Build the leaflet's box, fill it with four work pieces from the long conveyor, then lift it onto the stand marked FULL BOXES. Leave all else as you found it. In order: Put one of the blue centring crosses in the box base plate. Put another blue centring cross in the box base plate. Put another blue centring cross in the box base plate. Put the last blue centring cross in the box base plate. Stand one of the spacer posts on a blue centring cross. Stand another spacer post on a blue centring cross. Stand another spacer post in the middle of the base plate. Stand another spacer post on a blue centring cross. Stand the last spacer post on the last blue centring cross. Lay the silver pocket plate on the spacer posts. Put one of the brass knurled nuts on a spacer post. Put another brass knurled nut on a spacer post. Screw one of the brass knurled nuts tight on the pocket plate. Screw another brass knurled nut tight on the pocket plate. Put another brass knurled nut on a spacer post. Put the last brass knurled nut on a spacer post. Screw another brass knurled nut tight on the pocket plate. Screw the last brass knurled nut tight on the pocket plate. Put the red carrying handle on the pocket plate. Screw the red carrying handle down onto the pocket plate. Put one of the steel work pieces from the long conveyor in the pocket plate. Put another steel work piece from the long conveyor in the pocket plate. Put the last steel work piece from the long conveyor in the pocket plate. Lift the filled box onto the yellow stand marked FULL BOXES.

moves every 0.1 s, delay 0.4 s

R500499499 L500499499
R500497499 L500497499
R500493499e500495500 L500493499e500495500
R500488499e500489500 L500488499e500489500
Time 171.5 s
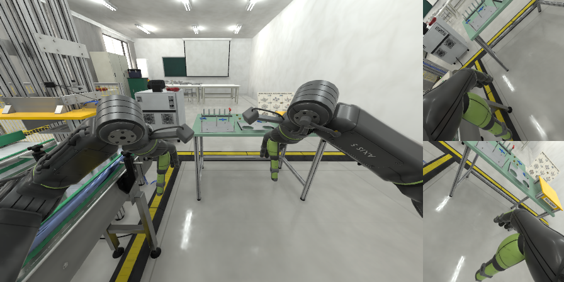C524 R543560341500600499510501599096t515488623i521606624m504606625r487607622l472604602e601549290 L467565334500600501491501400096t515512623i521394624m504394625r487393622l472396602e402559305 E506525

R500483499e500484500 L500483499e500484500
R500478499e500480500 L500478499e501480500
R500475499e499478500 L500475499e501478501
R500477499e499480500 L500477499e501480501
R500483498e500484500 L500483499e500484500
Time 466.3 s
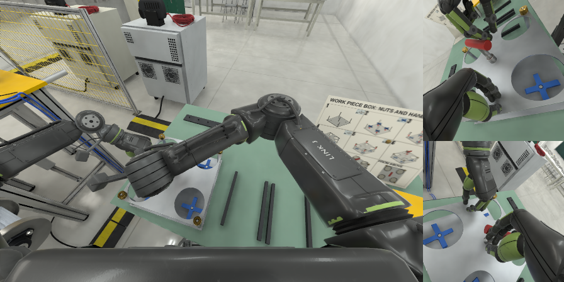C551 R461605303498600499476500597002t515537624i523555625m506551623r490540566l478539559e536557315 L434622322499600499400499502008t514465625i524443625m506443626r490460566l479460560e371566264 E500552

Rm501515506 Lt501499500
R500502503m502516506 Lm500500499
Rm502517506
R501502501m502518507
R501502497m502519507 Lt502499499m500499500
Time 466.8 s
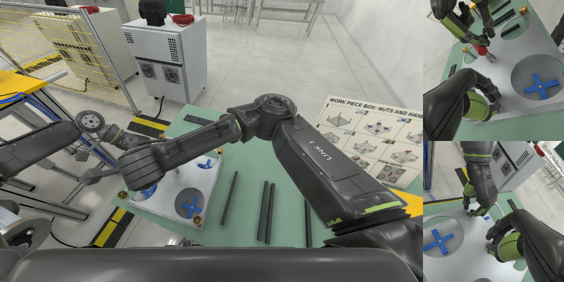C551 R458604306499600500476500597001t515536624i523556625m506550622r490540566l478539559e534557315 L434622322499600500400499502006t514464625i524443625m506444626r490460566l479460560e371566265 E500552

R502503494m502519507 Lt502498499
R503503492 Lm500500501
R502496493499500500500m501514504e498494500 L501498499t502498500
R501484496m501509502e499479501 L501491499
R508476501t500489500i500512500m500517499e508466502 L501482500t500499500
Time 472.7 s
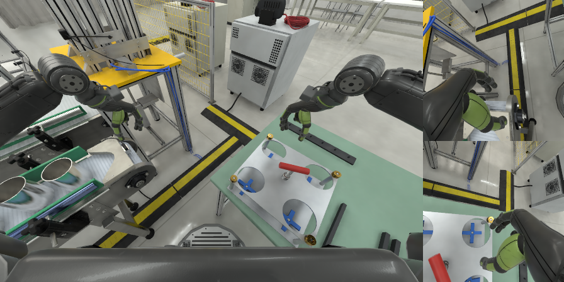C552 R569592334507596472471529591060t515509625i524584626m507584625r490540566l478539559e625548270 L427592334491595471472470409060t515491624i524416626m506416625r490460566l479460560e373557272 E500552

R501499498 B493565566
B494562563
B494559561
R501499499 B495556557
B495552553
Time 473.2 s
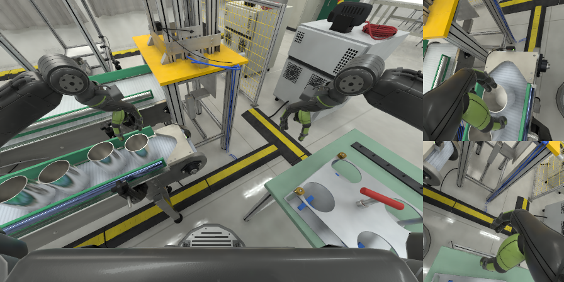C552 R569592334507596472471529591060t515509625i524584626m507584625r490540566l478539559e621548273 L427592334491595471472470409060t515491624i524416626m506416625r490460566l479460560e369557269 E500552

B496547548
B497543544
B497538539
B497533534
B498527527
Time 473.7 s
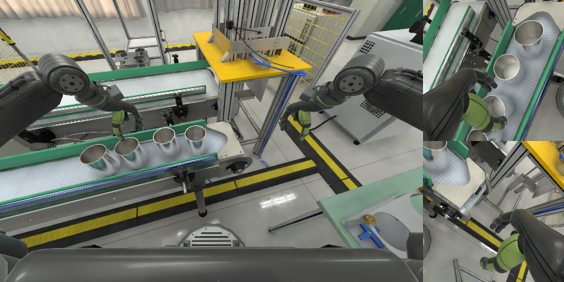C552 R570592334507596472471529591060t515509625i524584626m507584625r490540566l478539559e626548271 L427592334491595471472470409060t515491624i524416626m506416625r490460566l479460560e374557272 E500552

B499521521
B500515515
B500508509
hold
hold
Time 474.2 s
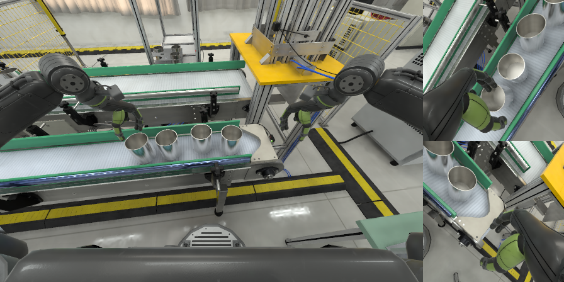C552 R570592334507596472471529591060t515509625i524584626m507584625r490540566l478539559e626548271 L428592334491595471472470409060t515491624i524416626m506416625r490460566l479460560e374557273 E500552

hold
hold
hold
hold
Lt500501500i500498500m500499500
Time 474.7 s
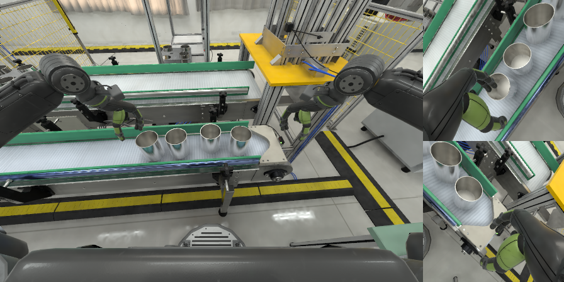C552 R569592334507596472471529591060t515509625i524584626m507584625r490540566l478539559e625548271 L427591334491595471472470409060t515491624i524416626m506416625r490460566l479460560e373557273 E500552

Lt500507501i499492501m500495501r499501506l500501502
Lt500514501i498488501m499487501r498495531l501502518
Lt500517499i497483499m498482500r496466552l498486541
Lt500514497i498489498m498484499r499444547l493453543
Lt500508498i499492498r501440522l492441524
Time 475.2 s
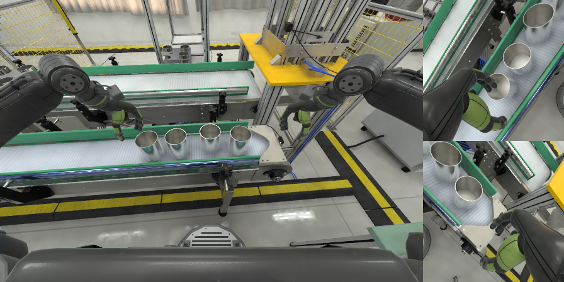C552 R569592334507596472471529591060t515509625i524584626m507584625r490540566l478539559e625548271 L427592334491595471472470409062t515491624i524415626m506415625r490460566l479461560e373557273 E500552

Lr499469503l495455502
Lr499484497l500478494
Ll500490495
hold
Rt500497500i500504500m500502500r500499502 Lr500499500
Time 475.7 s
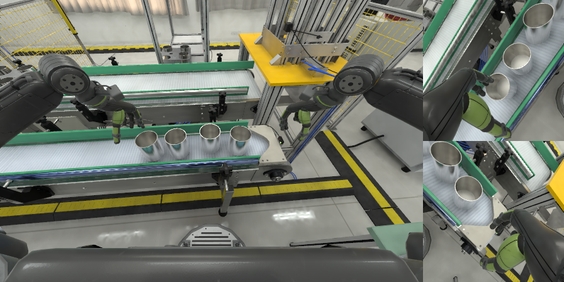C552 R569592335507596472471529591060t515509625i524584626m507584625r490540566l478539559e625548271 L427592334491595471472470409096t515511623i521398625m504395625r488409624l473420610e373557273 E500552

Rt500490501i499511501m499508501r499499518l502497508
Rt500483500i498518500m498516501r498513542l501503531
Rt500483498i497516498m498518499r497553551l496531547
Rt500489498i498509498m498513499r498566534l490558535
Rl494559510
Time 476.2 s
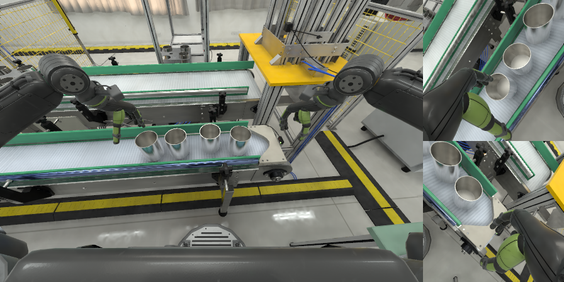C552 R569592334507596472471529591061t515509625i524585626m507585625r490540567l478539559e625548271 L427592334491595471472470409096t515512623i521394624m504394625r487393621l472396602e373557273 E500552

Rr501518499l498531496
Rr500506499l501511495
R497500501500501500500t500507501i500493501m500492500r500494499l501485504 L500500500t500492501i500507501m500509500r500508500l501505503
R486503508500504500500t500516501i500488501m500489500r500490499l501483504 L500503505500499500500t500488501i500512501m500512500r500512500l501508504
R474507515500508500500t500515501i500486501m500489500r500490499l501485503 L501506510500498500500t500485501i500514501m500512500r500512500
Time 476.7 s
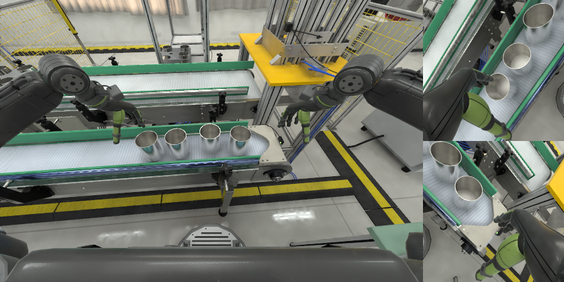C552 R569592334507596472471529591096t515488623i521606624m504605626r487601623l472590608e625548271 L427592334491595471472470409096t515512623i521394624m504394625r487393622l472396602e373557273 E500552

R465509521501511500500t500512500i500489500m500489500r500488500l500492501 L501509514500497500500t500487500i500512500m500512500r500512500l500507503
R459510524501512500500t500512500i500489500m500488500r500487500 L501511516500497500500t500487500i500512500m500512500r500512500l500508503
R458511524501512500500t500513500i500490500m500488500r500487500l500497500 L500512518501497500500t500487500i500511500m500512500r500512500l500518503
R457511524501512500500t500510500i500489500m500488500r500489500e467500537 L501512519501497500500t500494500l500512502
R458510524501513500500t501504500i500498500m500499500r500496500l500502500e462499536 L501512519501497500500t500492500m500502500r500506500
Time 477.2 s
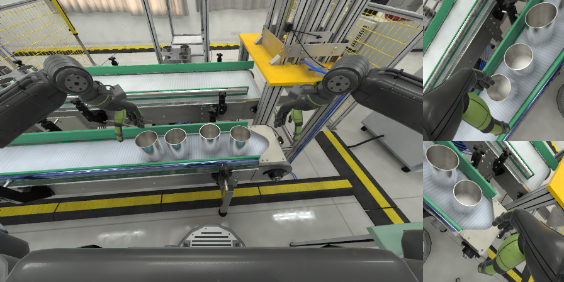C552 R563593338505596471476529593077t515502624i521593626m504595626r488595621l472583609e622548278 L427593337491595471474470408080t515500624i521406625m504406625r488405622l473403606e374558275 E500552

R458510524501513500500t500499500i500498500m500498500l501500500 L502513520500496500500t500498500i500505500m500505500r500505500l500503499
R459511524501512500500t500504499i500496499m500497499r500498500l500499500 L502514520500496500500t500497500r500504500
R458511524501512500500t499500500i500499500m500498500r500499500l500499500 L502512521501496500500t500493499i500505499m500503500
R459511524501513500500t500505500i500497500m500498500r500498500 L502513519501497501500t499500500i500501500m500501500
R459511523501513500500t500500501i500499500 L502512518501497501500t500501500
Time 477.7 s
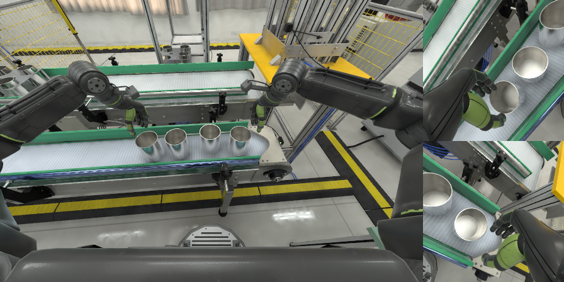C552 R541600352498596471498529596047t515517624i521578626m504579626r488577621l472578609e605548297 L428600347493596471479470407050t515485624i521421626m504420625r488420622l472420610e378561280 E500552

R459511523501512500500t501505500i500497500m500498500e448504518 L502510516501497500500
R462510522501511500500t500498500i501500500 L501508513501497500500
R469507518502510500500t500498500i500501500 L501507511
R478506512501507500500i500501500 L502505508500499500500
R489502506501504500500t500499500 L502501504500499500500
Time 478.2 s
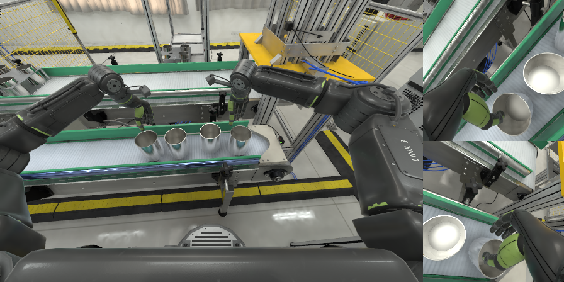C552 R515606367491596472523529593042t515520625i521575625m504577625r488576621l472578609e574551313 L429608359495595471486470406042t515481624i521425626m504424625r488424622l472422609e385564288 E500552

hold
hold
hold
hold
hold
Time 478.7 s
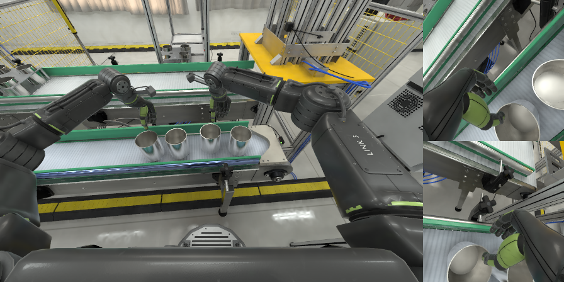C552 R503610374488596474535529589042t515518625i521575625m504576625r488576621l472578609e560553316 L429611364496595470488470405043t515482624i521425626m504424625r488424622l472422609e388566290 E500552

R502499499
hold
R502499499
hold
hold
R500509499499499501500 L502508498
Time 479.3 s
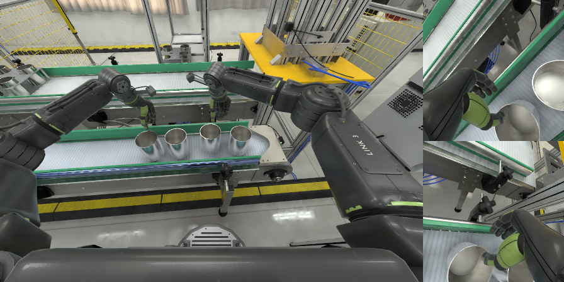C552 R503610374488596475536528589042t515518625i521575625m504576625r488576621l472578609e560553316 L429611364496596471489470405043t515482624i521425626m504424625r488424622l472422609e388566290 E500552

R500519500497499501500 L504517498
R500522500 L504520499
R500519499 L502518499e502505500
R501519498 L501518498e501503500
R501518498 L500518498e502506500
R501516498 L500515499
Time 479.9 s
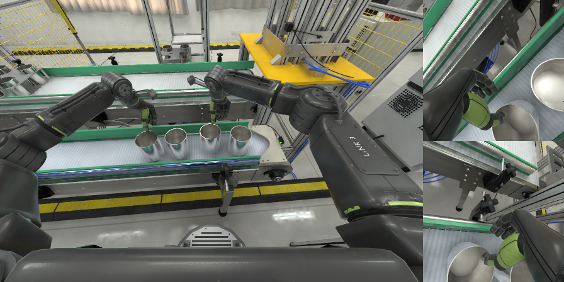C552 R503615375487595472535530589042t515518625i521575625m504576625r488576621l472578609e559556316 L430615364496596471489470405043t515482624i521425626m504424625r488424622l472422609e388567290 E500552

R501511499 L501510499
L501505498
R501504499 L501501499
Ri500504501
Rt500505500i500497501m500496501r500495500l500495500 Lt500495500i500506500m500505500r500505500l500506500
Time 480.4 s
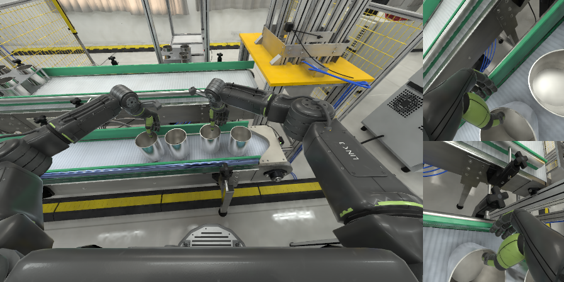C552 R503626375487595472535531589041t515518625i521573625m504575625r488576621l472578609e558562315 L430626364496596471489470405043t515482624i521425626m504424625r488424622l472422609e389571289 E500552

hold
Rt500505500i500495500m500496500r500495500l500495500 Li500506500m500505500r500505500l500506500
Rt501500500i500493500m500496501r500495500l500495500 Lt500496500i500506500m500505500r500505500l500505500
Rm500496501r500495500l500495500 Lt500496500i500506500m500505500r500505500l500505500
Rt500499500i500494500m500496501r500495500l500495500 Lt500496500i500506500m500505500r500505500l500505500
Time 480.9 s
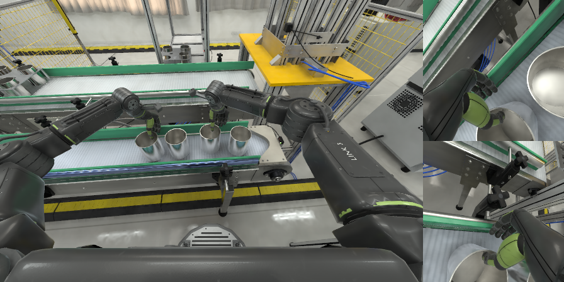C552 R503626376488596473535530589035t515520625i521570626m504571625r488573621l472576609e558562316 L430627364496596471489470405038t515480624i521428626m504427625r488427622l472426609e389571290 E500552

Ri500493500m500495500r500495500l500495500 Lt500501500i500506500m499505500r500505500l500505500
Ri500493500m500494500r500495500l500495500 Li500506500m499505500r500505500l500505500
Ri500493500m500494500r500495500l500495500 Li500507500m500505500r500505500l500504500
Ri500493500m500494500r500495500l501495500 Li500507500m500505500r500505500l500504500
Rm500494499r500495500l501495500 Li500507499m500505500r500505500l500504500
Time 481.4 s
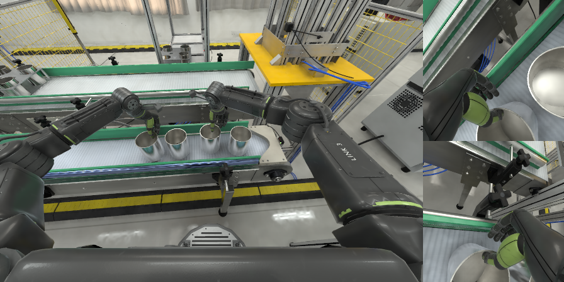C552 R503627375488595472535531589027t515520625i521561626m504562626r488565621l472568609e558563315 L430627363496596471489470405025t515476624i521437626m504435625r488434622l472434609e389571289 E500552

Rt500505499i500497499m500499499r500492500l500491500 Li500505499m500505500r500505500l501504500
Rt501513498i500495498m500499499r500490500l500490500 Lm500505500r500505500l501504500
Rt501522495i500491496m501497498l500492500 Lm500505500r500505500l500504500
Rt503529491i499487494m501494497 Lt500494500i500501500m500501500r500504500l500504500
Rt502525490 Lt501484497i499506498m500502498
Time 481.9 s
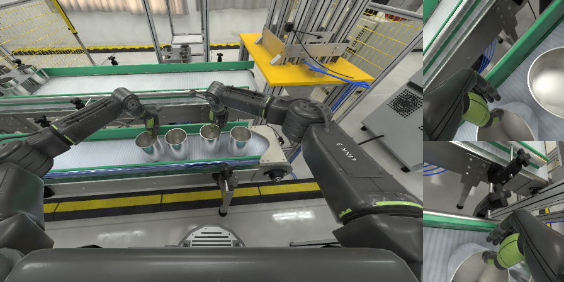C552 R503627375487595472535531589016t515521625i521551626m504553625r488556622l472558609e558562315 L430627363496596471489470405016t515477624i521448625m504444625r488443622l472442609e389571289 E500552

Rt502523491i498487494m500494498r500498500l500498500 Lt502474493i499512495m501505497r500505500l500506500
Ri498485493m500495499 Lt503470489i499514494m501507497
Rt503523492m500494499 Lt503476490i499512494
Rt503524491i498484492 Lt503476490i499515493m500505498
Li501516492
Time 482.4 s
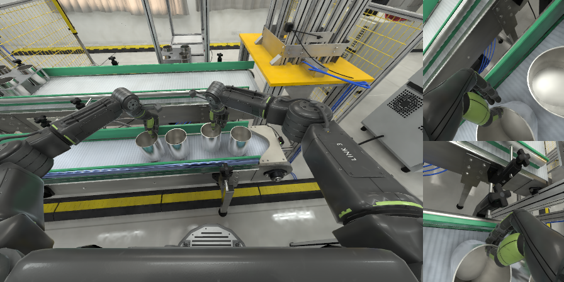C552 R503627375487595472535531589000t515534622i521546624m505548622r488548622l472550609e558562316 L430627363496596471489470405001t515468623i521454624m504449624r488449622l472448609e389571290 E500552

hold
R502499498 Lt503475490
R502495498 L501495499
R501490499 L501490499
R500482499 L501482500
R500474498 L501474499
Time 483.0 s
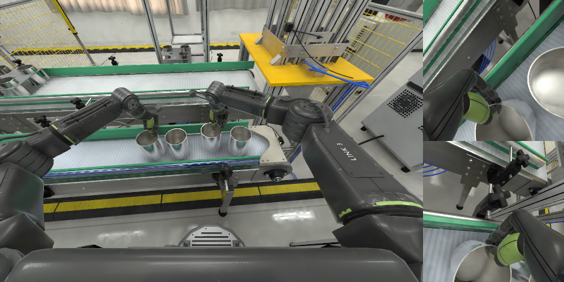C552 R503627375488595472535530589000t515533623i521545624m504547624r488547622l472548609e558562315 L430627364496596471489471405000t515466623i520454624m504452623r488453622l472451609e389571289 E500552

R501469497m501494496e499483502 L502468498
R502462498 L502462498
R502456499 L502456499
R502452500 L501452500
R501450499 L501449500
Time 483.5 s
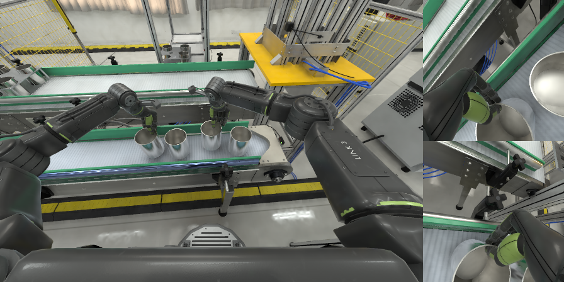C552 R503622374488595473535530589000t515533623i521545624m504547624r488547622l472548609e559560314 L430622363496596471489471405000t515465623i520453624m504451624r488453622l472451609e388569288 E500552

R501449499 L501448499t503477491i499518492m500507497e507478511
R501449498 L502449498e507477510
R502451498 L502452498e509479511
R502459498e491479497 L502458498e508482509
R502469498e490484498 L501467499e508486508
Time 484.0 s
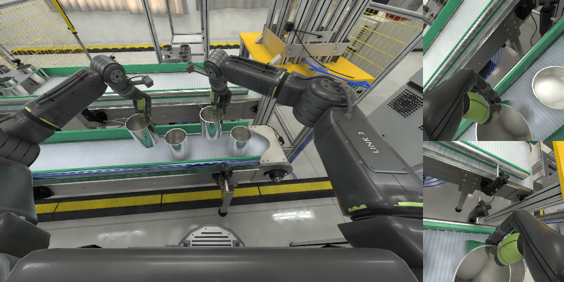C552 R503600374488596473535530589000t515533623i521545624m505548624r488547622l472548609e560548315 L430600363497596472489472405000t515465623i520453624m504451624r488453622l472451609e388561290 E500552

R501481499e491491499 L501480499e506491506
R501492498e493497500
hold
Rm500492496
R502497498498500501500 L502496498498500501500
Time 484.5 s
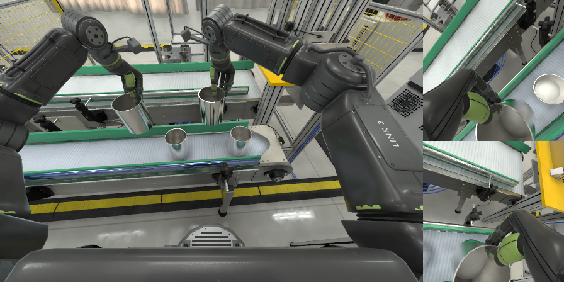C552 R503578375488595473534530589000t515533623i521545624m505548624r488547622l472548609e558537314 L430578363497596472489472405000t515466623i520454624m503452624r488453622l472451609e390551294 E500552

L502496498
R502497498 B500499498
B500497492
B501493484
B501489475
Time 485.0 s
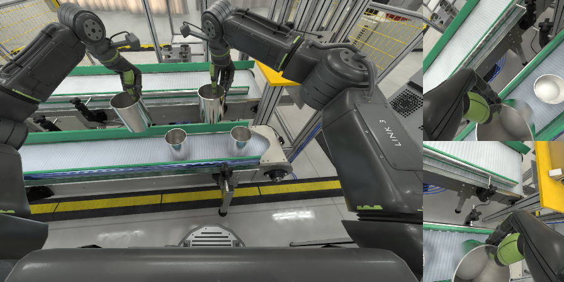C552 R503577374487595472534531589000t515533623i521545624m504547624r488547622l472548609e557536314 L430577363496596471489470405000t515466623i520454624m503452624r488453622l472451609e391551294 E500552

B501485466
B500482458
B500479451
B501477444
Lt502476490m502507496 B501474438
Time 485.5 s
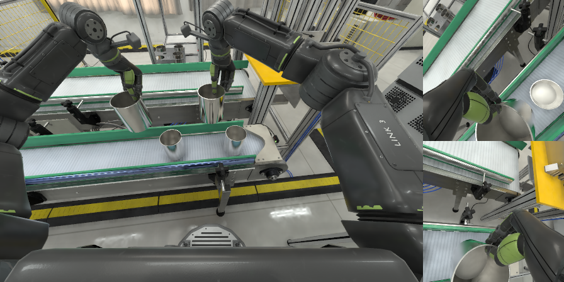C552 R503577374488595472534531589000t515533623i521546624m504547624r488547622l472548609e559536314 L431577363496596471489471405000t515466623i520454624m503452624r488453622l472451609e392551294 E500552

Rt502523491m501492495 B500472433
B500469428
B501468423
B501467421
B500465419
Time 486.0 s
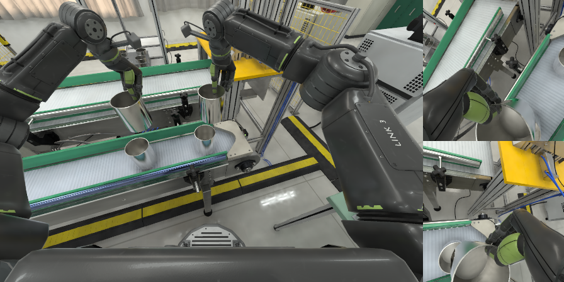C552 R503577374487595472534531589000t515533623i521545624m504547624r488547622l472548609e558536314 L431577363496596471489471405000t515466623i520454624m503452624r488453622l472451609e391551294 E500552

B500465418
B500465418
B500465418
B500466420
B500468422
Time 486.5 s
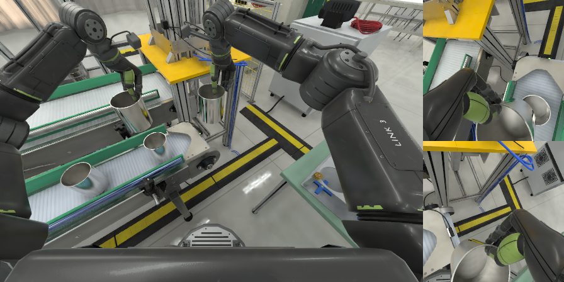C552 R503577374487595472534531589000t515533623i521546624m503546623r488547622l472548609e558536313 L431577363496595471489470405000t515466623i520454624m504452624r488453622l472451609e391551294 E500552

B500469427
B500471431
Rt501523491m502492494 B500473436
B501475442
B501478449
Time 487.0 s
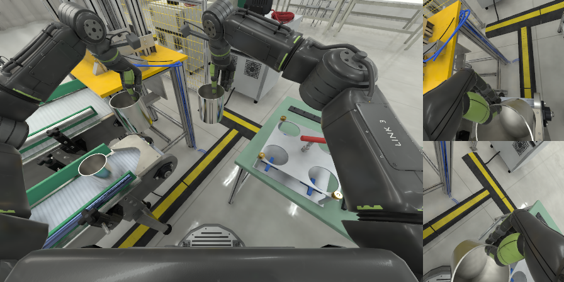C552 R503577374487595472534531589000t515533623i521546624m503546623r488547622l472548609e561536312 L430577363496595471489470405000t515466623i520453624m504452624r488453622l472451609e394551296 E500552

Rm499493496 B501482456
B500485464
B500488473
B501492481
B501496489
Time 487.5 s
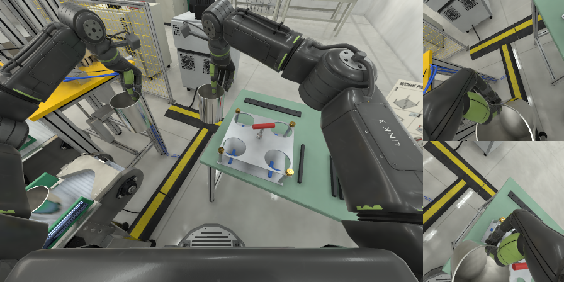C552 R503577374487595472534531589000t515533623i521545624m507547623r488547622l472548609e557536314 L430577363496595471489470405000t515466623i520454624m504452624r488453622l472451609e390551294 E500552

hold
hold
Rt503523491m498492495
hold
hold
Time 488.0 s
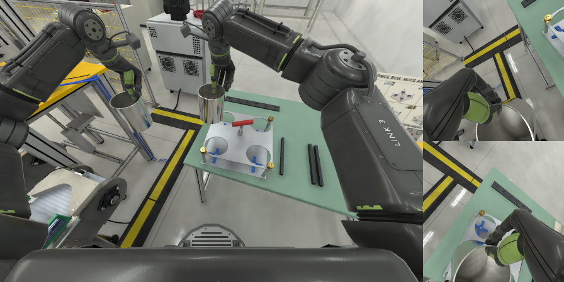C552 R503577374487595472534531589000t515533623i521545624m507548623r488547622l472548609e556536314 L430577363496596471489470405000t515466623i520453624m504452624r488453622l472451609e390551294 E500552

Lt502477491m500507495
hold
hold
hold
R513493501499497500500 L515499497499501500500
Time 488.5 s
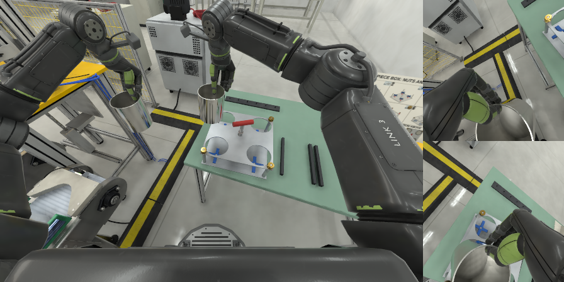C552 R503577374487595472534531589000t515533623i521545624m503546622r488547622l472548609e557536314 L430577363496596471489470405000t515466623i520454624m504452624r488453622l472451609e391551294 E500552

R526490505498494500500 L531502496
R538490509498492501500 L545505495498502501500
R543493510497490501500 L551506494498503501500
R544495510497490500500 L552506494498503501500
R543496509498490500500 L550507494m503508496
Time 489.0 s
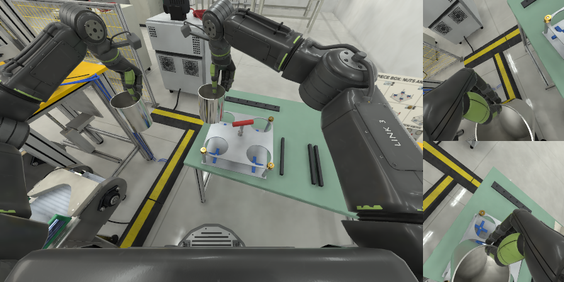C552 R505576375488595472533531589000t515533623i521546624m503546622r488547622l472548609e559536314 L432577363496596471488471405000t515466623i520454624m502452623r488453622l472451609e392551295 E500552

R542496509498489500500 L549507493499502500500e529503517
R542498510498489500500 L550507493499503500500e530500516
R542502509498490500500t501523491i498483491m502493496e508503497 L550506494498503501500m498506497
R542507509498491500500e507505498 L551507494498503501500
R539512509498491500500e504507499 L551507494
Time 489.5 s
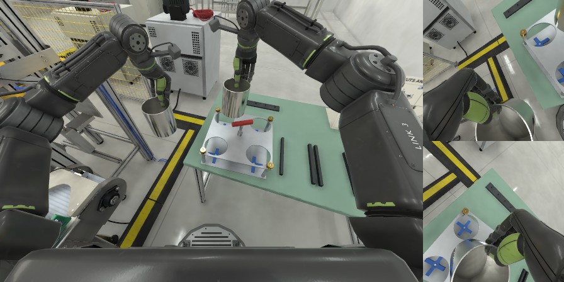C552 R528574382494594468515533593000t515533623i521546624m503546622r488547622l472548609e571537312 L460583360494595470484469406000t515466623i520454624m505452623r488453622l472451609e405554305 E500552

R534521507498491500500e502512500 L550509494499502500500m501507496
R527529504498493499500e501517500 L548511493498503500500
R518531501498496499500e500518500 L546510494e539509509
R509529499499498500500e500516500 L538511495499502500500e534511506
R504523498499499500500e498514501 L527512494e527510504
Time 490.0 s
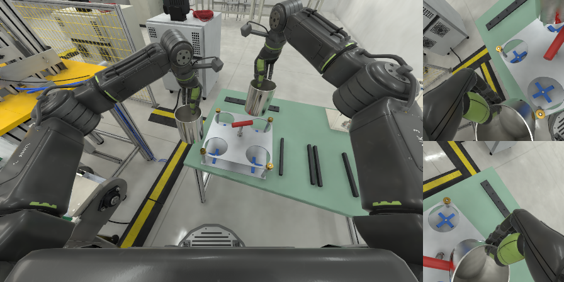C552 R550581388501594466498534594000t515533623i521545624m504546622r488547622l472548609e578543311 L487590358492595469480468407000t515466623i520454624m503452623r488453622l472451609e424555312 E500552

R499509497e495506502 L513504497e513502501
Re494501502
R498497497498500499500 Li498518491
R499496498
hold
